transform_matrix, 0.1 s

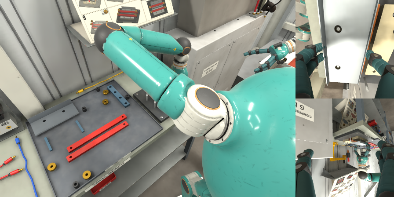R 398 -284 151, 26 79 -56, -95 31 0, 126, tips 0 -75 146, 12 74 147, -12 74 147. L 394 117 73, -3 -3 -100, 92 38 -4, 81, tips 0 51 146, 12 -47 147, -12 -47 147. Base. Camera -146 431 683, 64 -20 -74, -29 -96 0
right matrix: -0.174 -0.950 0.259 0.398 -0.528 0.312 0.790 -0.284 -0.831 0.000 -0.556 0.151; gripper: 0.126; thumb: 0.000 -0.075 0.146; index: 0.012 0.074 0.147; middle: -0.012 0.074 0.147
left matrix: -0.380 0.925 -0.033 0.394 0.925 0.379 -0.026 0.117 -0.011 -0.041 -0.999 0.073; gripper: 0.081; thumb: 0.000 0.051 0.146; index: 0.012 -0.047 0.147; middle: -0.012 -0.047 0.147
base: 0.000 0.000 0.000

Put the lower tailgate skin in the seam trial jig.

right matrix: -0.175 -0.950 0.257 0.398 -0.528 0.311 0.790 -0.284 -0.831 0.003 -0.556 0.151
left matrix: -0.380 0.925 -0.033 0.395 0.925 0.379 -0.026 0.117 -0.012 -0.041 -0.999 0.071; gripper: 0.066; thumb: 0.000 0.032 0.145; index: 0.012 -0.033 0.146; middle: -0.012 -0.033 0.146
